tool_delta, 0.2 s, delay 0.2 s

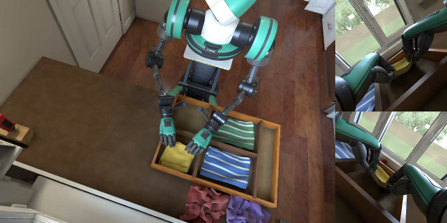R 95 979 342, 15 84 -51, 2 -52 -85, 0, tips 15 37 125, 22 51 126, 6 53 127, -13 47 121, -28 49 109. L 174 977 315, -42 85 -34, 50 52 69, 0, tips 17 -36 126, 23 -51 126, 5 -51 126, -12 -48 122, -27 -49 109. Base. Camera 1764, 6 88 47, 100 -7 0

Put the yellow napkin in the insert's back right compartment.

R502490503508502503500t504533485i497481492m499488494r500500500l500501500 L502510503492503497501t500480494i498511496m500506497r500500500l500500500 B500500500
